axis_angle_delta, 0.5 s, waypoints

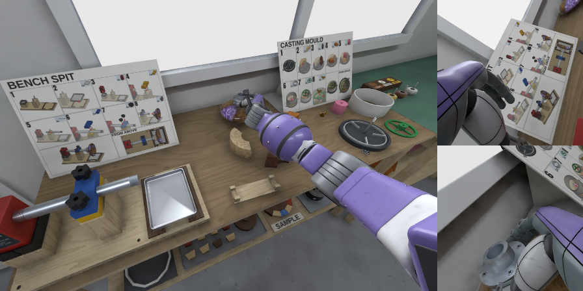R 753 -370 78, 87 24 -43, 27 -96 1, 55, tips 16 13 124, 23 86 126, 7 79 125, -10 42 58. L 517 329 253, 41 9 -91, -71 66 -26, 53, tips 15 -13 124, 21 -81 126, 4 -81 125, -12 -81 122. Base. Head -22 45. Camera 163 -30 492, 65 -26 -71, -37 -93 0

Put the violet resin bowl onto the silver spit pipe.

right position: -4.5 5.7 5.3; rotation: -0.63 0.66 0.41 15.4; gripper: 4.0; thumb: 0.2 2.6 -0.5; index: 0.0 -1.3 -0.1; middle: -0.1 -1.7 -0.4; ring: 0.0 0.1 -0.2
left position: -0.1 0.0 0.0; gripper: 5.3; thumb: 0.0 -0.1 0.0; index: 0.0 0.0 0.0; middle: 0.0 0.0 0.0; ring: 0.0 0.0 0.0
base: 0.0 0.0 0.0
